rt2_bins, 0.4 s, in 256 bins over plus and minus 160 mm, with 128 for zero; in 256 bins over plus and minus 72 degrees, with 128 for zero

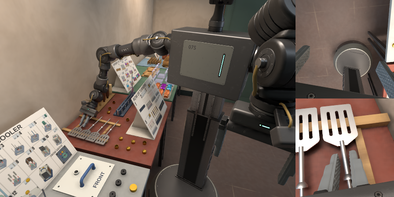R 351 -660 22, 70 4 -72, 25 -95 19, 17. L 581 252 465, 0 0 -100, 0 -100 0, 110. Camera 917 219 747, -74 -48 -47, -56 83 3

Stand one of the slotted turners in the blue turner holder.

0 128 128 128 128 128 128 255 128 128 128 128 128 128 0
